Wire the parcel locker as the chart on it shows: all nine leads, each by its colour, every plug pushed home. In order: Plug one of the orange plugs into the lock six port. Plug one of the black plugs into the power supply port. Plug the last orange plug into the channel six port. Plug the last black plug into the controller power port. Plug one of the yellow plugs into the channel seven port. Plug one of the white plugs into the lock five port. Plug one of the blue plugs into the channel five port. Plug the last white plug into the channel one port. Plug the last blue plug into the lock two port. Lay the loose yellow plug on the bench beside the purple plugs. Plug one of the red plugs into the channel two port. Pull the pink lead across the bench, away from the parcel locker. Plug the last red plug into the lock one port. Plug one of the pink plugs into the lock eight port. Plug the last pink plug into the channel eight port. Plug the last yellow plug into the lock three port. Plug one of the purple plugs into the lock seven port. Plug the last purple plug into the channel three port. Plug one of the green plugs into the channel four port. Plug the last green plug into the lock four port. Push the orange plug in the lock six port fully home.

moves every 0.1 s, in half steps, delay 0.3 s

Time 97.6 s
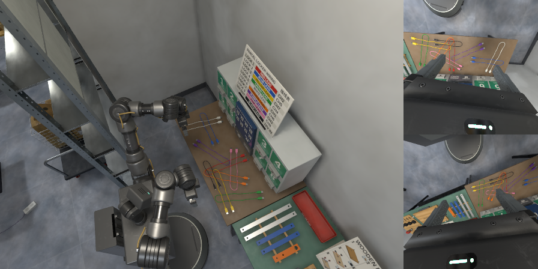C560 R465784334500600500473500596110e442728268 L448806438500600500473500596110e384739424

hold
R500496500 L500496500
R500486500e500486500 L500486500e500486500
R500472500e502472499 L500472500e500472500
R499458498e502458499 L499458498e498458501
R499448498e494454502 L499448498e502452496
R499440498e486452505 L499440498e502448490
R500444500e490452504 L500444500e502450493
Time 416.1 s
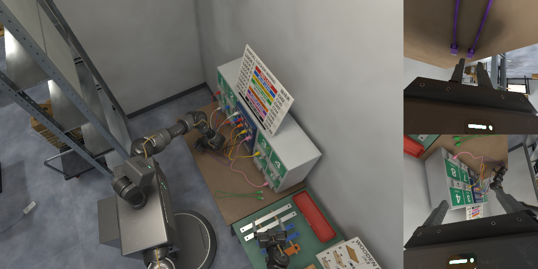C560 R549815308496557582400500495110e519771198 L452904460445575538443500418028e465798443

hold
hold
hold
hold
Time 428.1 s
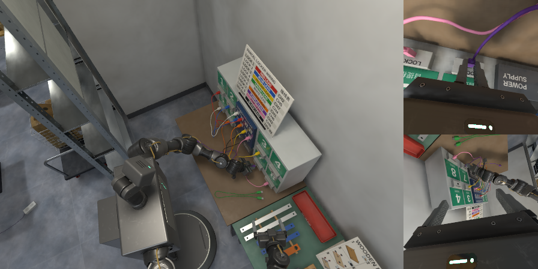C560 R549815308496557582400500495110e518771198 L550899411561573529457500590015e448833424

L510500505
L511498504
L512498505
L512498505
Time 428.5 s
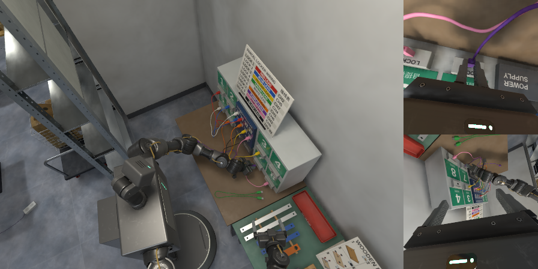C560 R549815308496557582400500495110e519771198 L550899412561573529457500590015e449833423

L514498507499500498500
L515498508
L517498507
L518498508
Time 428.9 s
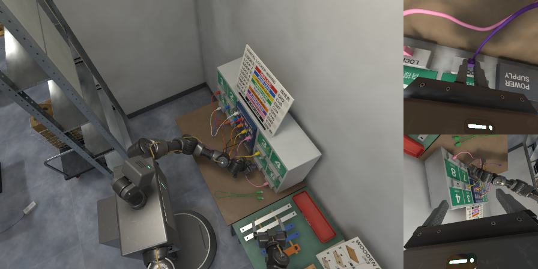C560 R549815308496557582400500495110e519771198 L551899412561574529457500590015e450833423

hold
hold
hold
hold
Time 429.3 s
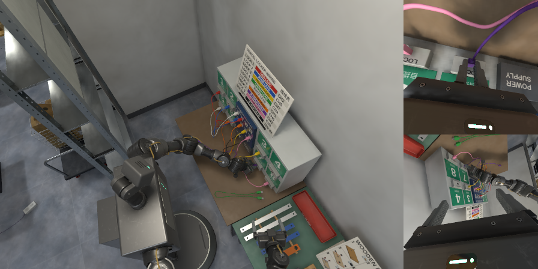C560 R549815308496557582400500495110e518771198 L552899413561574529457500590015e450833422

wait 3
L508498503
L507498502
L503498500
L499500498
L495500497
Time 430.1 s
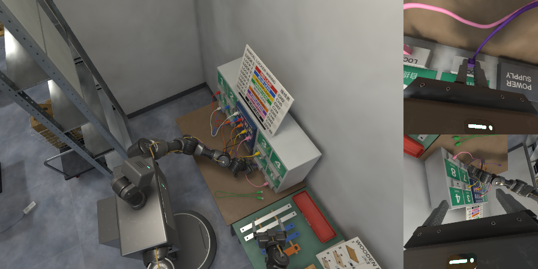C560 R549815308496557582400500495110e518771198 L553899413561574529457500590015e451833422

L493498495
L493498495
hold
hold
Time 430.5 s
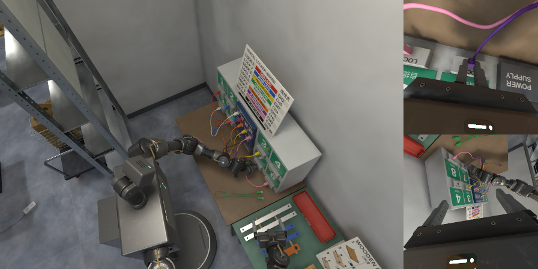C560 R549815308496557582400500495110e519771198 L553899413561574529457500590015e450833423

hold
hold
hold
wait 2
L492498497500500500514
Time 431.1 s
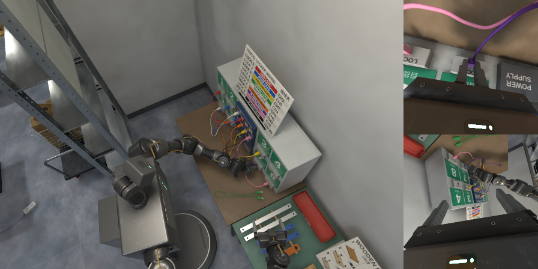C560 R550815308496557582400500495110e518771198 L553899413562573529457501590015e450833423

L492498497500500500513
hold
hold
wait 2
L502502499
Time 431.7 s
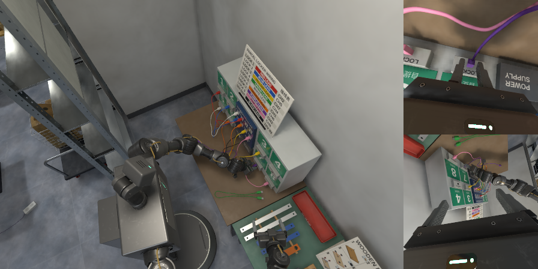C560 R549815308496557582400500495110e519771198 L552899412562573529457501590028e449833423

hold
hold
hold
L492492497
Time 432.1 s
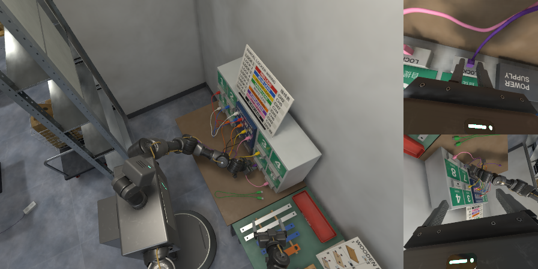C560 R549815308496557582400500495110e518771198 L552899412562573529457501590028e449833423

L486486491500500500504e493496514
L480482475
L477480459502502499500
L464484441502508499500
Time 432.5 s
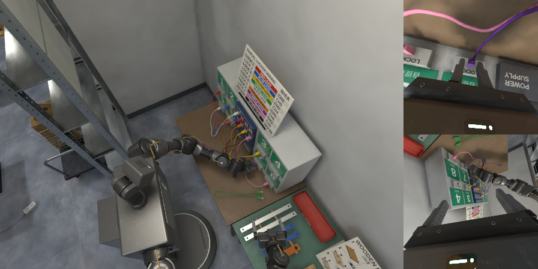C560 R549815308496557582400500495110e518771198 L551898412562573529457501590028e449833423

L449486436503516497500
L426486437503528500500
L410484449501538502500e442484559
L409486468501550504503
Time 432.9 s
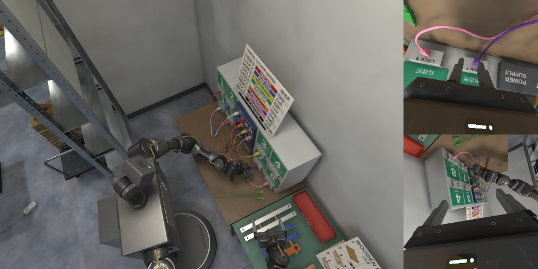C560 R549815308496557582400500495110e518771198 L547895405563573528459500591032e447833425

L416494483501560507500
L423498491501568507500
L424500492501570510495e460444572
L425498494501568510500
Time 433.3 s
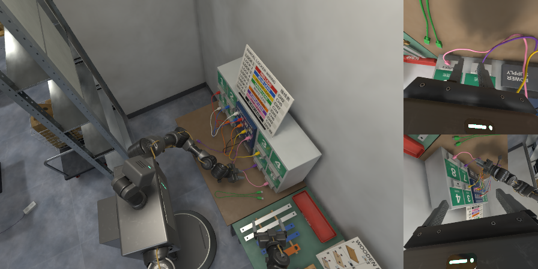C560 R549815308496557582400500495110e518771198 L529892394567573511486498599034e436831435

L424496495501570510500
L421496495501570510500
L422496499502570509500
L424500511504570507500
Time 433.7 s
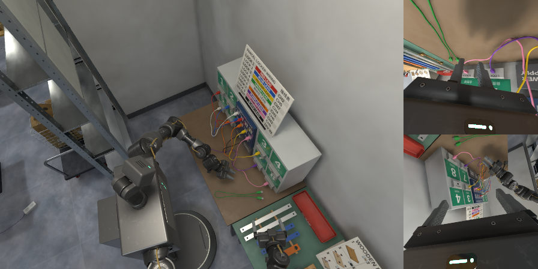C560 R549815308496557582400500495110e518771198 L514892392561577482531498595030e428822448

L428502521504570505500
L433502530504570505500e504450529
L434504534505568503500
L437504537505570503500
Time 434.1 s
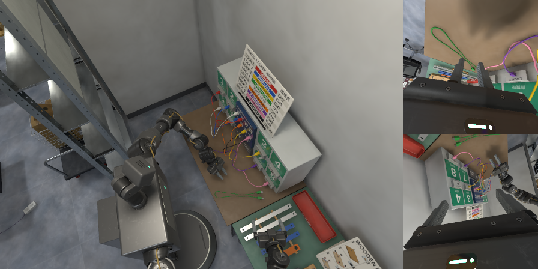C560 R549815308496557582400500495110e518771198 L501891392546580462566498575030e424812456

L435506538505570503500
L436504540505570503500
L438504541507568502500
L438504541507568502500
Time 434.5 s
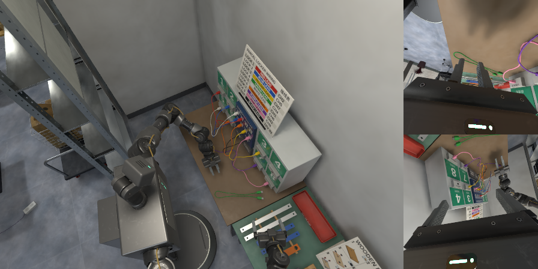C560 R549815308496557582400500495110e518771198 L488892398524582448592497539030e425804461

L436506543507570502500
L443506547505570503500
L452508555503570503500
L459508562503570503500
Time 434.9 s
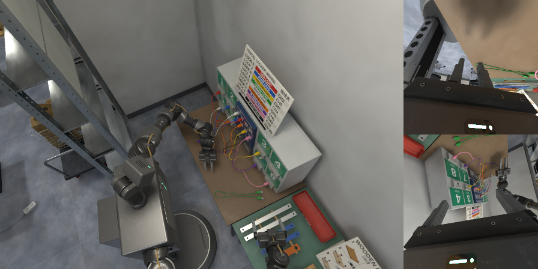C560 R549815308496557582400500495110e518771198 L476893406499585447600497494030e429799462

L464508568501570502500e556484485
L468508570501570502500
L471508570501568502500
L471510570501568502500e555482481
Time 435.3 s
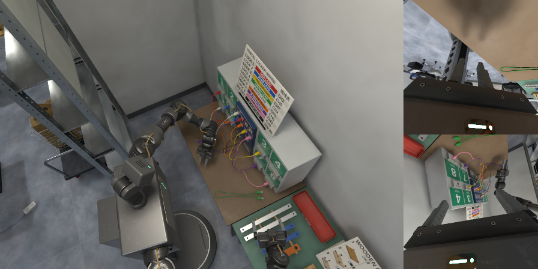C560 R549815308496557582400500495110e518771198 L466894416475586455587499450030e437797461

L471508570501570502500
L474508573501570502500
L475508575501570502500
L478510575500568503500
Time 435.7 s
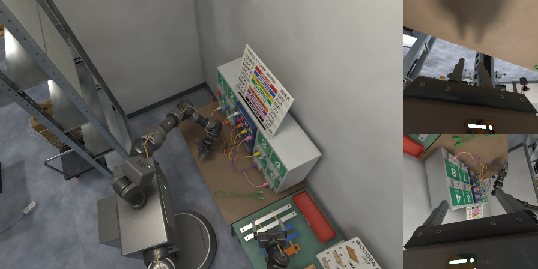C560 R549815308496557582400500495110e518771198 L459896431455585473551499414030e447794458

L485512574501568504500
L495518573504566510500
L505520573505566514500
L513520566506560516500
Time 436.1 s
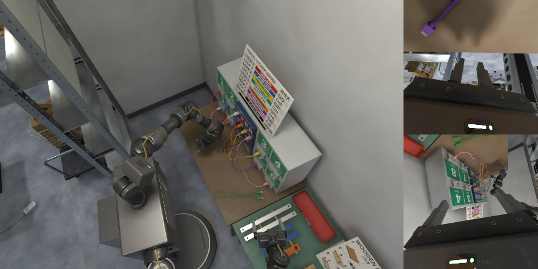C560 R549815308496557582400500495110e518771198 L455898445447585495507499400030e453792455

L515518559506554513500
L512516550506546510500
L508514543505538509500
L506510534504530507500
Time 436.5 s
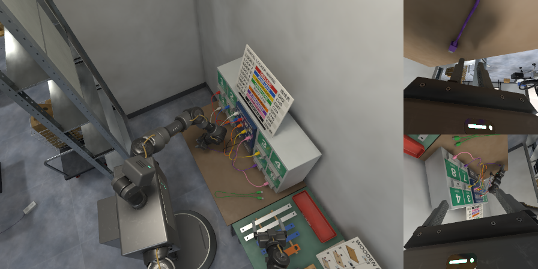C560 R549815308496557582400500495110e518771198 L455901457443580518470500405030e461795448

L505506524502522506500
L503504516503516503500
L502502509501510502500
hold
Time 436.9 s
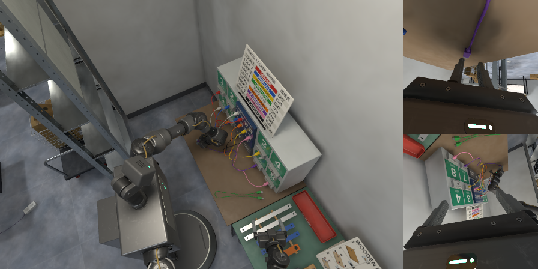C560 R549815308496557582400500495110e518771198 L457904466445575536444500417030e466799442

hold
hold
hold
hold
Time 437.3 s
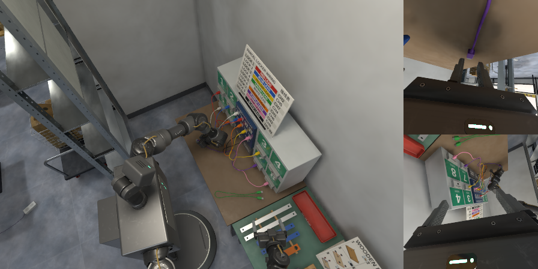C560 R549815308496557582400500495110e518771198 L457905468446574540439499420030e466800441

L500500500
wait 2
L498504501
L498510501
L500516503e492520497
L500522506
L498522507
L498520504
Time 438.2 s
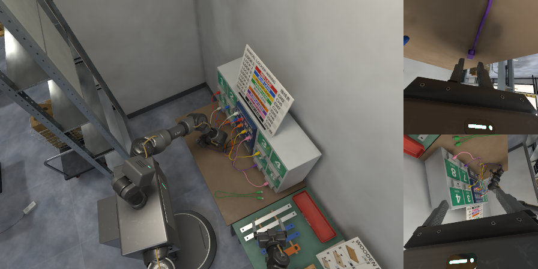C560 R549815308496557582400500495110e518771198 L457905468447574540440500420030e466800441

L501514502
L501508502
hold
hold
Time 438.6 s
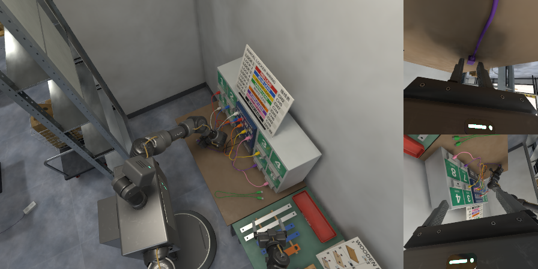C560 R549815308496557582400500495110e518772198 L457909469446574540440499420030e465805439

hold
hold
hold
hold
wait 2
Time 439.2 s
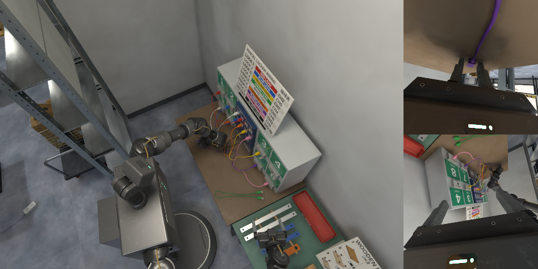C560 R549815308496557582400500495110e518772198 L457911469446574540440499420030e465806438

L500500500502500499470
hold
hold
hold
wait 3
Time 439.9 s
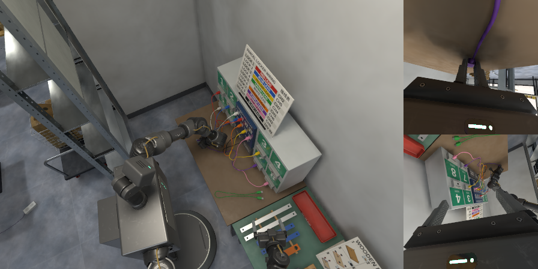C560 R549815308496557582400500495110e518772198 L457911469447574541440500420015e465806438

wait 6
L496492495
L492482488499498498500
L487472479499492498500
L485466468497482497500
L485466455498466494500
L482468444496452490500
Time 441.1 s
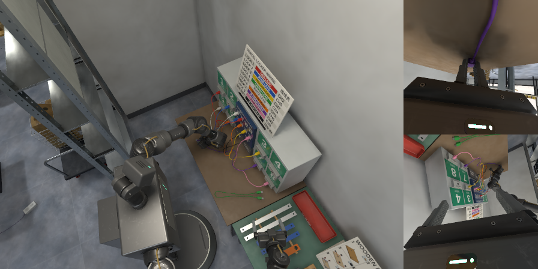C560 R549815308496557582400500495110e518772198 L457909468447575540440500420015e465804440

L483470435495440486500
L482470431495436486500
L484470427495432486500e456464547
L486472427495432486500
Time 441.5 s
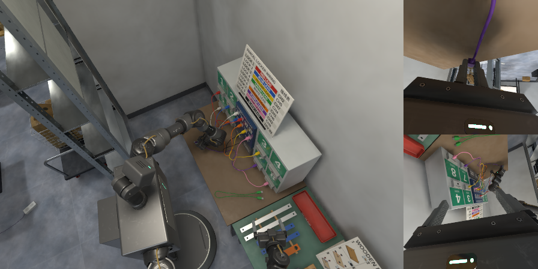C560 R549815308496557582400500495110e518772198 L454904462444577531452501412015e462798446

L493470429495432488500e453460541
L500468433496430490500
L508466437498430494500
L514468440499430498500
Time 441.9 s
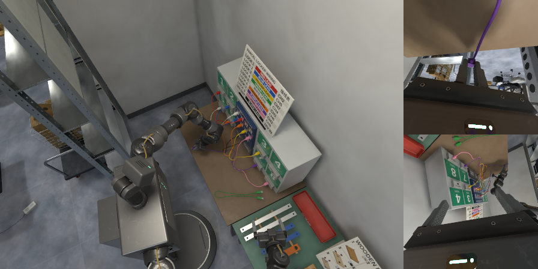C560 R549815308496557582400500495110e518772198 L451897447445584503498502400015e453792455

L518468442499430498500
L519466443500430500500e449484524
L518466444500430500500
L518466444500430500500
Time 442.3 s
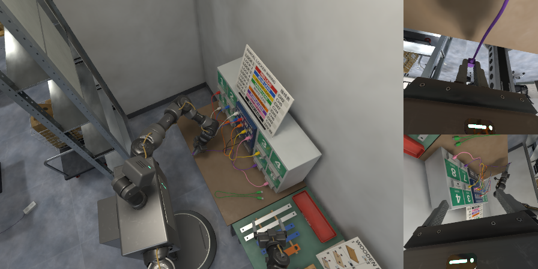C560 R549815308496557582400500495110e518772198 L452891435454586479542500409015e444787462

L518466444499430498500
L522464446499430498500
L527464455499430498500
L533462465496430498500
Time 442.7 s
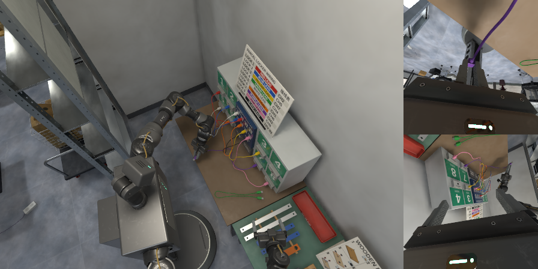C560 R549815308496557582400500495110e518771198 L455885425466586463575500434015e433785466

L544458480495430497500
L552454492492430497500
L557454498492432497500
L558456500492432497500
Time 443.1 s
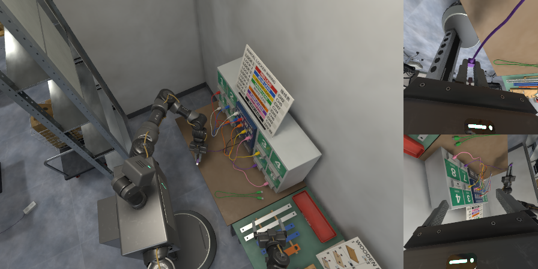C560 R549815308496557582400500495110e518771198 L461878415490586451598499480015e421782470

L559458501492432497500
L559456501490432495500
L558454502490432495500
L556454507492432497500
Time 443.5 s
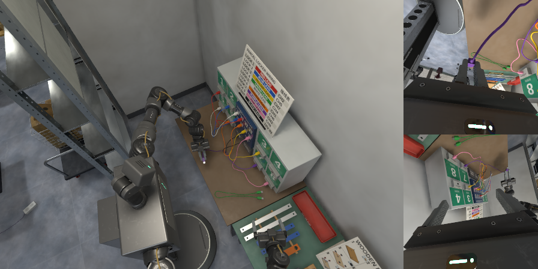C560 R549815308496557582400500495110e518771198 L471869414516584448597498526015e411779471

L557452514493432495500
L562450523493432492500
L566448533494432490500
L568446544495432488500
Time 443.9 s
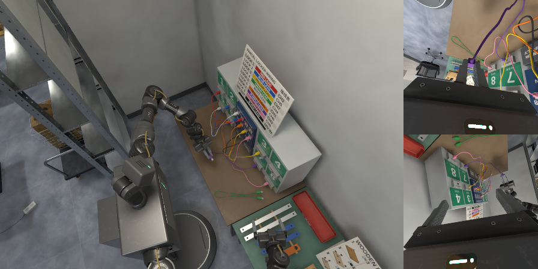C560 R549815308496557582400500495110e518771198 L482861415540581456575499566015e406777472

L569444551498432489500
L569446554498432489500e535496501
L570446556498432489500
L567448555498436491500
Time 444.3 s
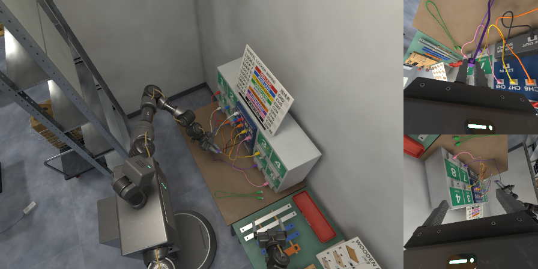C560 R549815308496557582400500495110e518771198 L493852419558577473544499590015e405776472

L567456555499444496500
L566466557500452500500
L560476554498460504500
L552482547500468506500
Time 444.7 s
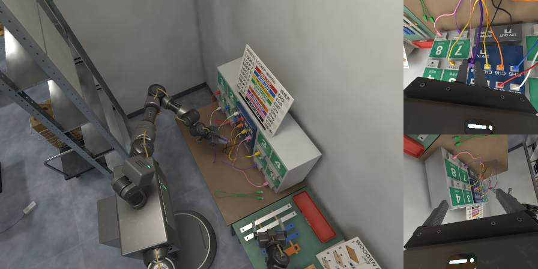C560 R549815308496557582400500495110e518771198 L506842430570572501500499600015e413775472

L541486538500476506500
L531490529500482506500
L518496521498488504500
L511498512500492503500
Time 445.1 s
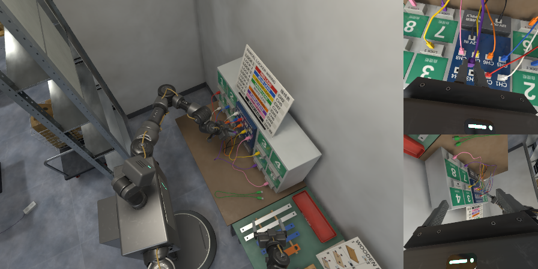C560 R549815308496557582400500495110e518771198 L520835441566572522467501595015e429774470

hold
hold
hold
L500500500
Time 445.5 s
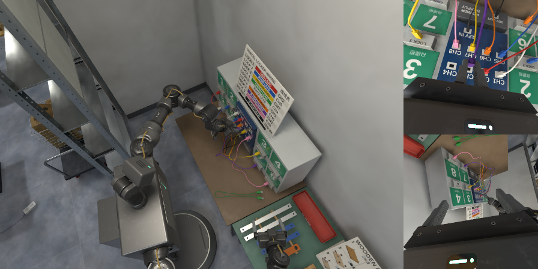C560 R549815308496557582400500495110e518771198 L524833446562574528459500591015e435773468

hold
hold
hold
hold
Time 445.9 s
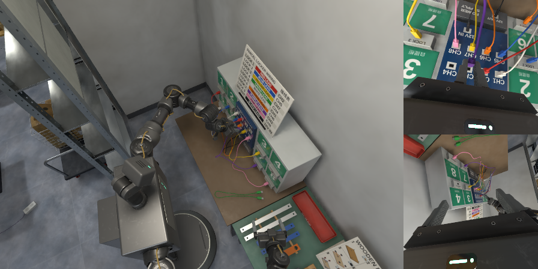C560 R549815308496557582400500495110e518771198 L525833446561574528458500591015e436773468

hold
hold
hold
hold
